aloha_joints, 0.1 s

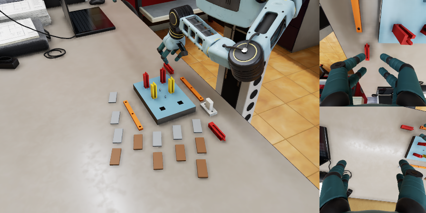R joints 102 82 -79 116 -79 109 126, 382 -361 313, 0 0 -100, 0 100 0, 112, tips 19 -66 131, 19 66 131, -19 66 131, -19 -66 131. L joints 60 20 -85 120 -117 76 86, 282 -83 106, -6 -37 -93, 99 -17 0, 30, tips 19 24 131, 19 -23 131, -19 -22 131, -19 22 131. Torso joints 674. Camera 869 690 680, -42 -62 -66, -82 58 -2
[1.042, 0.354, -1.490, 2.092, -2.038, 1.328, 1.507, 0.27, 0.019, 0.024, 0.131, 0.019, -0.023, 0.131, -0.019, -0.022, 0.131, -0.019, 0.022, 0.131, 1.772, 1.436, -1.385, 2.026, -1.370, 1.902, 2.198, 1.00, 0.019, -0.066, 0.131, 0.019, 0.066, 0.131, -0.019, 0.066, 0.131, -0.019, -0.066, 0.131, 0.674]

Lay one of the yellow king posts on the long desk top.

[1.164, 0.369, -1.450, 2.050, -1.903, 1.520, 1.462, 0.28, 0.019, 0.023, 0.131, 0.019, -0.023, 0.131, -0.019, -0.023, 0.131, -0.019, 0.022, 0.130, 1.773, 1.436, -1.385, 2.027, -1.370, 1.903, 2.199, 1.00, 0.019, -0.066, 0.131, 0.019, 0.066, 0.131, -0.019, 0.066, 0.131, -0.019, -0.066, 0.131, 0.674]
